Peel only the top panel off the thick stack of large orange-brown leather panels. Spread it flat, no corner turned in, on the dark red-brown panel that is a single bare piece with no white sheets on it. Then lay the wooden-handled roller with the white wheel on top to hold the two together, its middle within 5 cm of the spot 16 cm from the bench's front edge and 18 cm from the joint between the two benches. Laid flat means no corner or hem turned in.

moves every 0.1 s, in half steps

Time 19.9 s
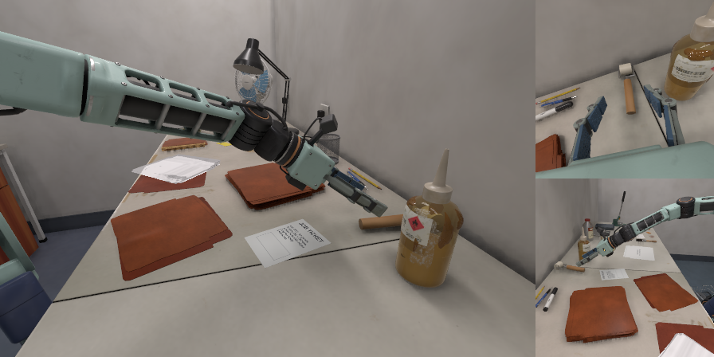C524 R546565366581558508510500401083e422495312

R500502496500500500500
hold
hold
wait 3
R500502500
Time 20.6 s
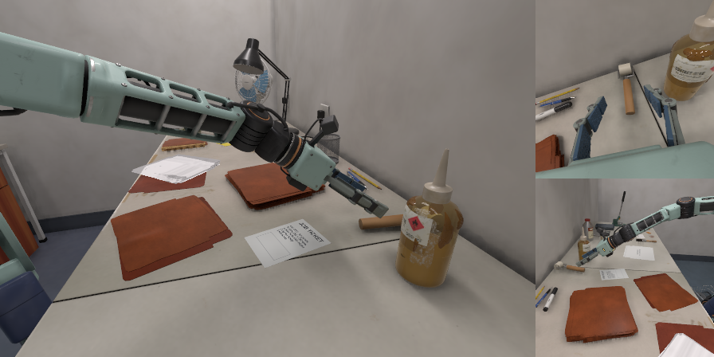C524 R546565366581558509510500401083e422495312

hold
hold
hold
R510512499500504500493
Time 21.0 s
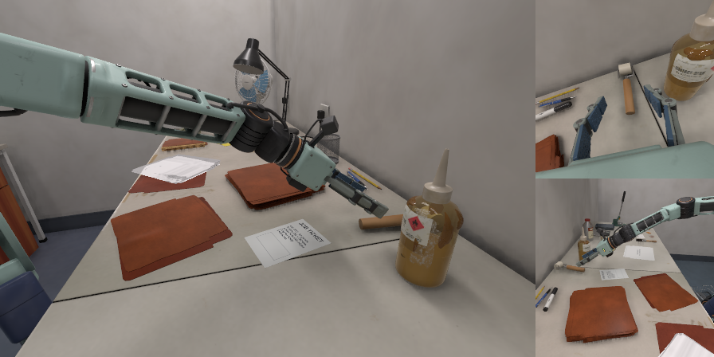C524 R546566366581558508510500401083e422495312

R522524500500506500482
R532534502500510500500e506514571
R534536500500512500484e504516589
R528532503
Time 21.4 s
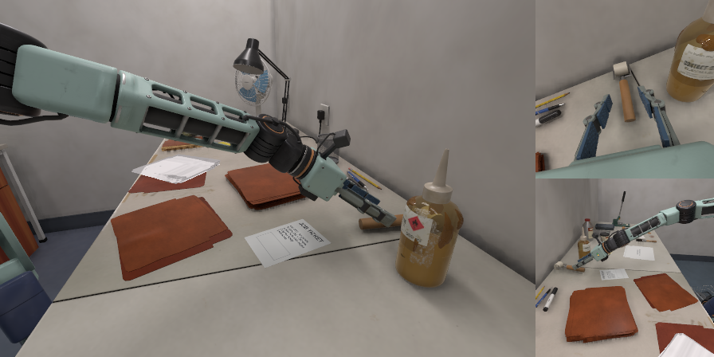C524 R553573366581558503503500400057e423498326

R520530502498502498493
R514526500
R508520501
hold
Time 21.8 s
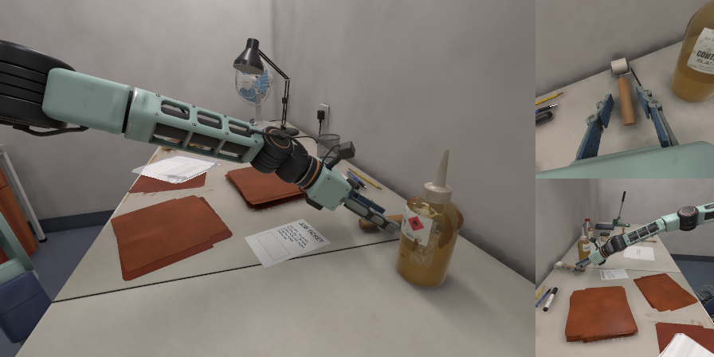C524 R555578366582558502503500400052e421504338

hold
hold
R500500500500500500460
R500500500500500500460
R500500500500500500460
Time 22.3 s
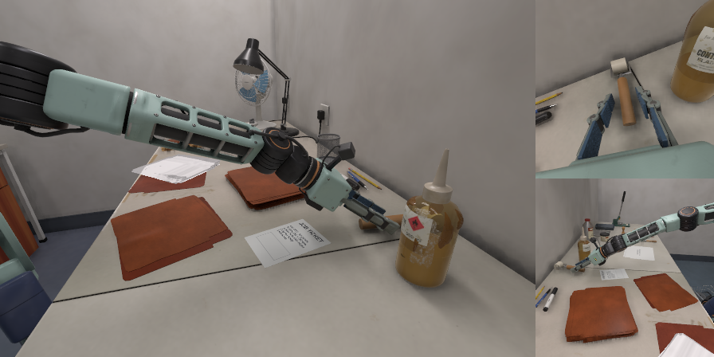C524 R555578366582558502503500400044e421504338

R500500500500500500460
R500500500500500500468
hold
hold
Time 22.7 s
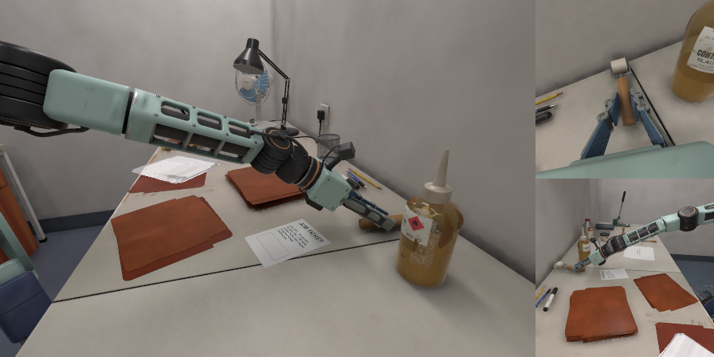C524 R555578366582558502503500400023e421504338

R500494500
R500488500
R496476500
R492466499
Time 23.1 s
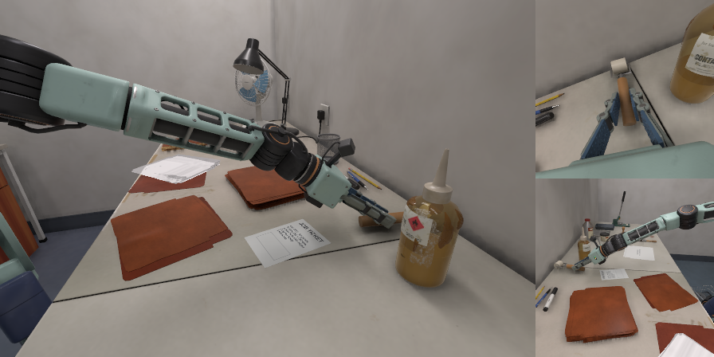C524 R555576366582558502503499400023e422502335

R486458498
R480456498
R476462497
R478472500e503480458
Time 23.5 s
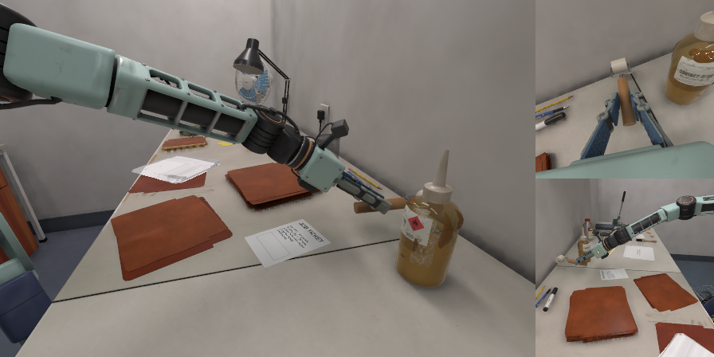C524 R551567366582558502503500400023e424493323

R486488500
hold
hold
hold
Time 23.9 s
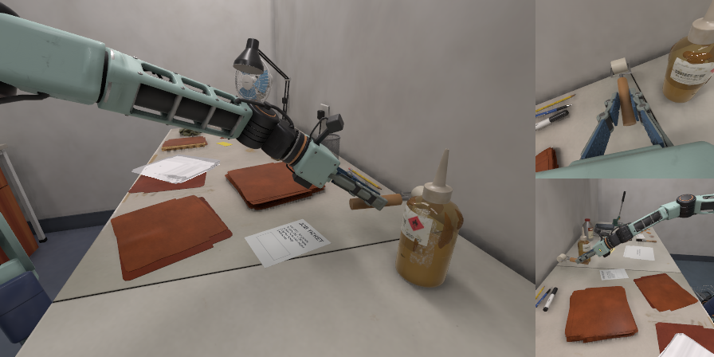C524 R549565366582558502503500400023e424492320

R500498500
hold
R488498501500502500500
R467500504
R439500507500502500500
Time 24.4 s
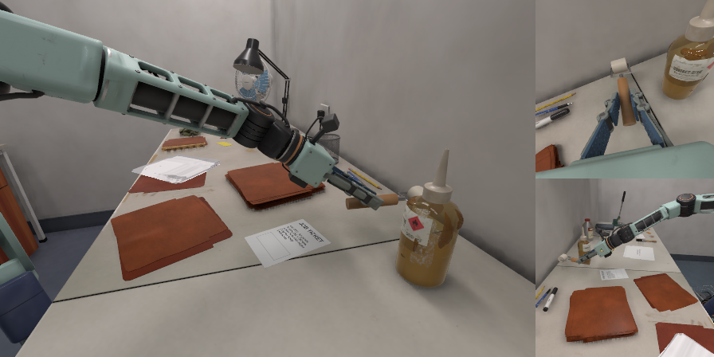C524 R546565366582558502502500400023e424491317

R413500508500502500500e493488441
R396502510500504500500e487492438
R392502512e486494444
R394502512500504502500e489496458
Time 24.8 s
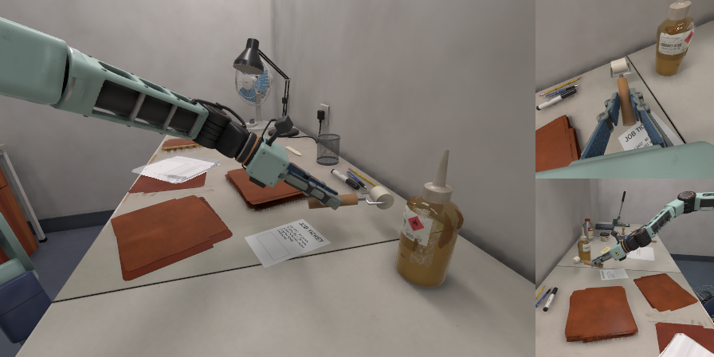C524 R525565369582557500500500400023e421489304

R394500510500504502500e490496467
R392502512500504502500e491502475
R390502512500504500500e497486488
R392502514500506500500e506468505
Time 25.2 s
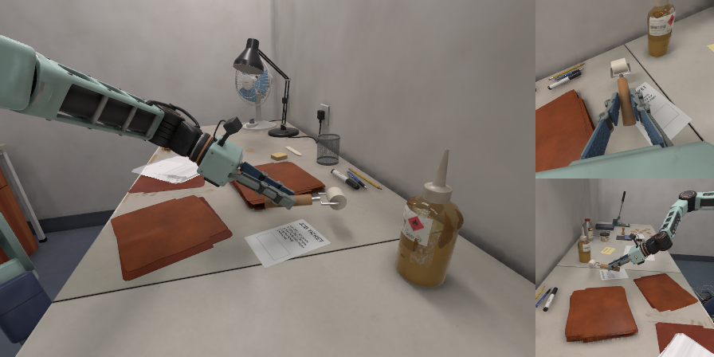C524 R502565371582557498497500400023e419487298

R392502512e510456517
R390502512498504502500e513454530
R392502512498506502500e515460542
R392502512
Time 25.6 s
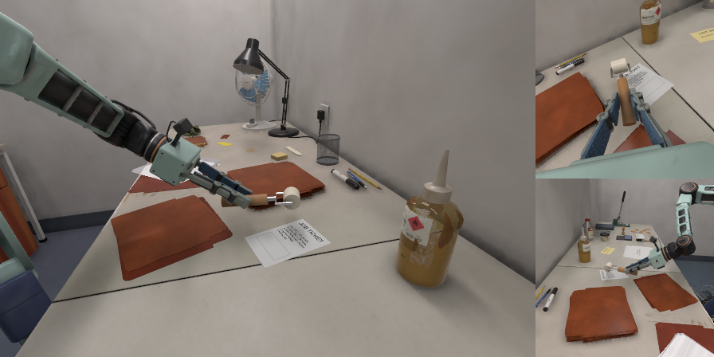C524 R478565374582557496494501400023e421478303

R392504512498506502500
R392502510
R390504512500504502500
R394504510500506500500
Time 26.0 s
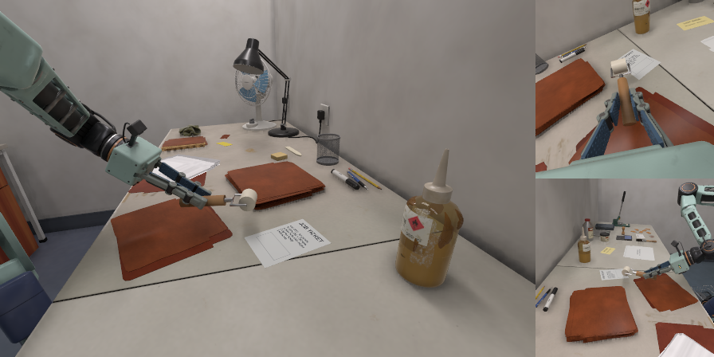C524 R454565377581558493492501400023e423480310

R400510511498506500500
R410520510
R429526508e510450628
R443532506e497368703
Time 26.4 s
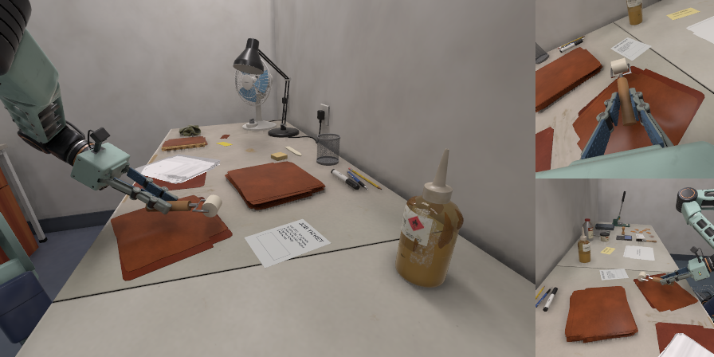C524 R435569379581558492490501401023e425481328

R455532507e474396692
R463530504e475466616
R476524501e488500551
R486514500500502502500e493504525
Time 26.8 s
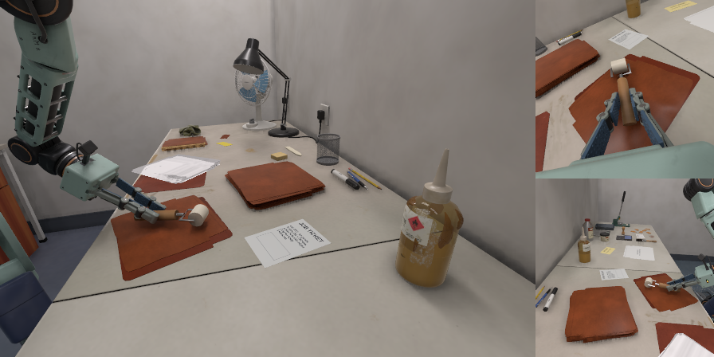C524 R428575380581558491489500401023e421470356

hold
R498502500
hold
hold
hold
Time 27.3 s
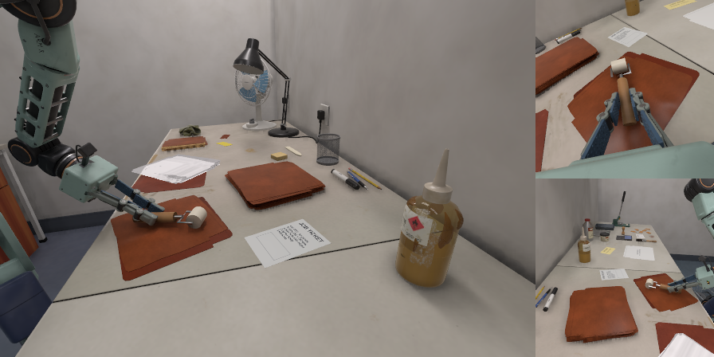C524 R427576380581558491489500401023e421470357

hold
R500498500
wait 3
R500502502
R500506502e497498512
R500508500e492496521
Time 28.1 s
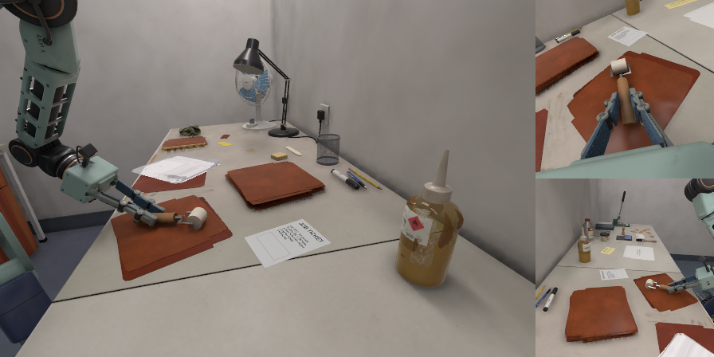C524 R427577381581558491489500401023e421470358

R500508500e491492523
R500510500e494498515
R500500500e500500496
hold
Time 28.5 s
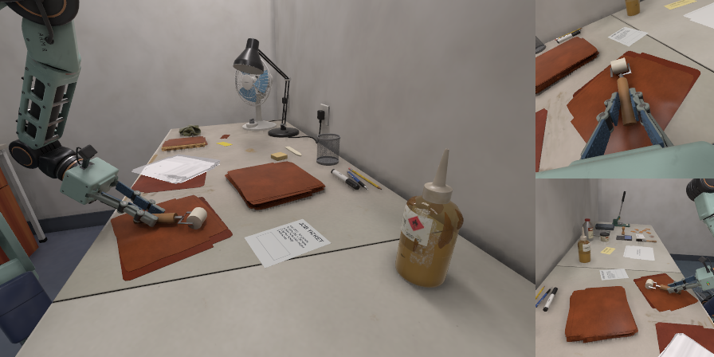C524 R427577381581558491489500401023e420469361

hold
hold
hold
hold
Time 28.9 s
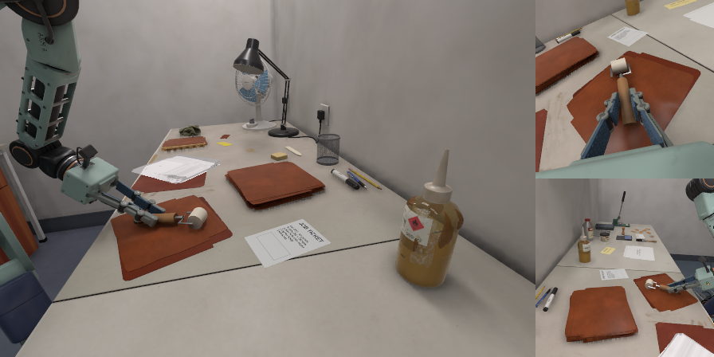C524 R427577381581558491489500401023e420469361

hold
R500500500500500500535
hold
hold
hold
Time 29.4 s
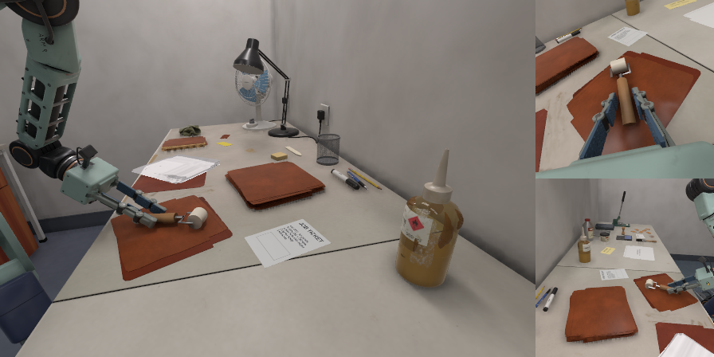C524 R427577381581558491489500401040e420469361

R500500500
hold
R498496500500500502511
R498486500
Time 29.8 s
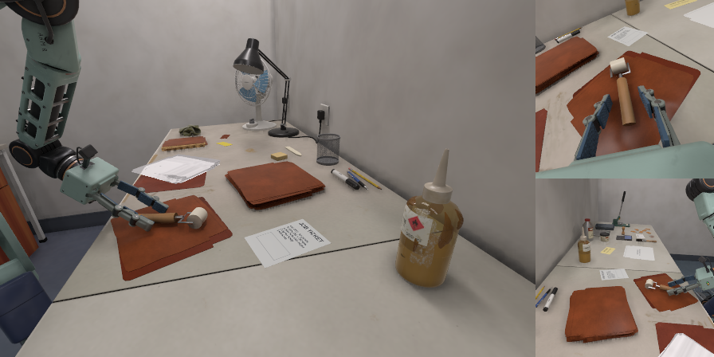C524 R427577381581558491489500401064e420469360

R496472500
R494454501
R492438501e495446487
R490426501e494438481
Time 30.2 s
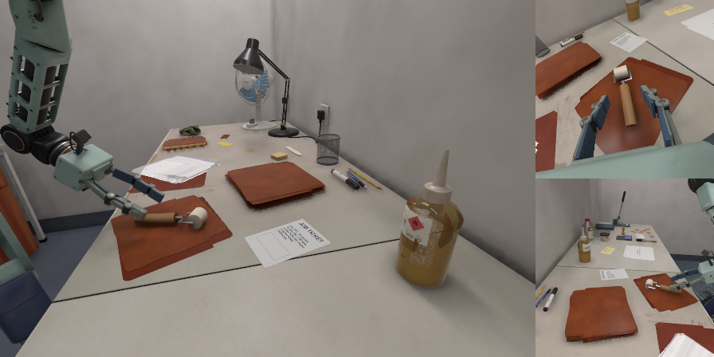C524 R425567381581559491489500401069e419460359

R490424501e490436481
R492432501e488440483
R494442501e488448485
R496462500
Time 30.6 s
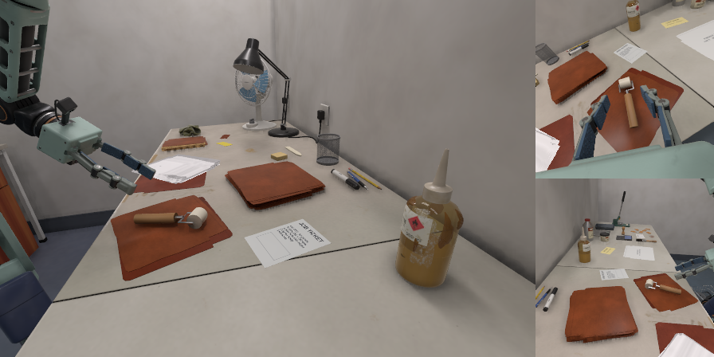C524 R423552381580559491489500401069e417447354

R498478500
hold
hold
hold
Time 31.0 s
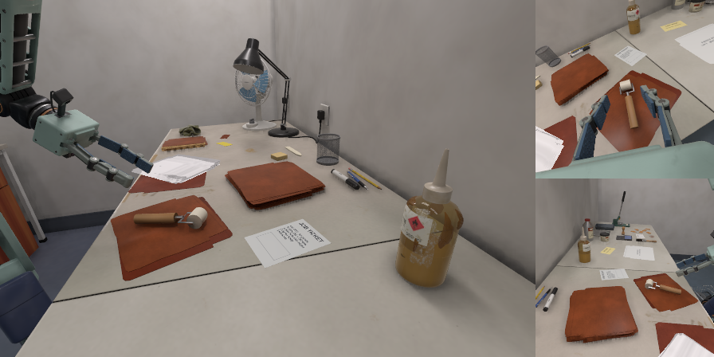C524 R423550381581559491489500401069e416444354

hold
hold
hold
hold
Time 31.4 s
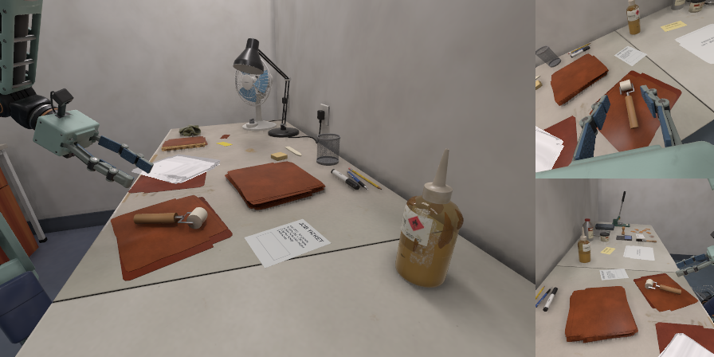C524 R423550381581558491489500401069e416444354

hold
hold
hold
hold
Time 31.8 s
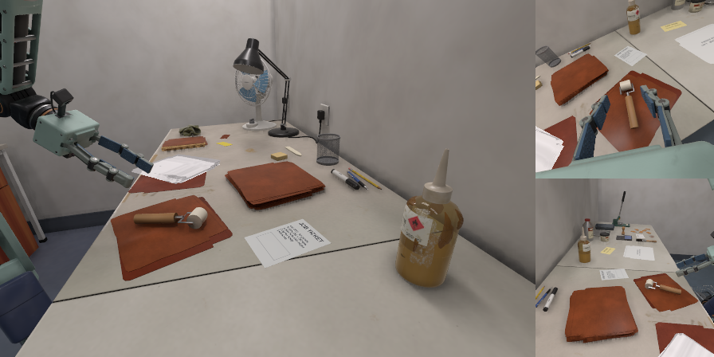C524 R423550381581558491489500401069e416444354

done
